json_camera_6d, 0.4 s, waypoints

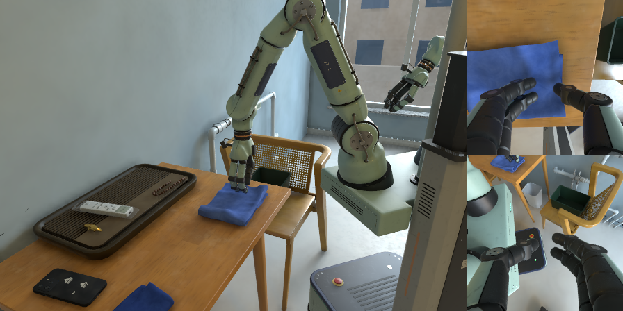R 659 -202 1408, -56 80 22, -4 -30 95, 23, tips 0 -23 176, 15 22 178, -15 21 178. L 37 101 1217, 4 91 41, 43 -38 82, 30, tips 0 27 176, 15 -26 178, -15 -25 178. Camera 1384, -4 -91 -41
{"right": {"position": [0.659, -0.202, 1.408], "rotation": [-0.826, -0.526, -0.201, -0.042, -0.299, 0.953], "gripper": 0.023, "thumb": [0.000, -0.023, 0.176], "index": [0.015, 0.022, 0.178], "middle": [-0.015, 0.021, 0.178]}, "left": {"position": [0.037, 0.101, 1.217], "rotation": [-0.902, -0.144, 0.407, 0.430, -0.381, 0.819], "gripper": 0.030, "thumb": [0.000, 0.027, 0.176], "index": [0.015, -0.026, 0.178], "middle": [-0.015, -0.025, 0.178]}}

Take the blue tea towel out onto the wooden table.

{"right": {"position": [0.658, -0.202, 1.408], "rotation": [-0.826, -0.526, -0.201, -0.042, -0.298, 0.953], "gripper": 0.023, "thumb": [0.000, -0.023, 0.176], "index": [0.015, 0.023, 0.178], "middle": [-0.015, 0.021, 0.178]}, "left": {"position": [0.037, 0.110, 1.222], "rotation": [-0.903, -0.144, 0.405, 0.428, -0.381, 0.819], "gripper": 0.031, "thumb": [0.000, 0.028, 0.177], "index": [0.015, -0.025, 0.178], "middle": [-0.015, -0.026, 0.178]}}
